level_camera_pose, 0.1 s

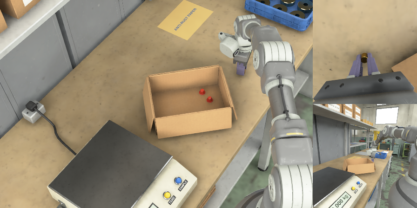R 221 1373 1205, 0 100 0, -38 0 -93, 19. Camera 1389, -6 79 61, 100 7 0
R555843551500600500462500407019

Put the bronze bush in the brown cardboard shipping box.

R555843551500600500462500407000
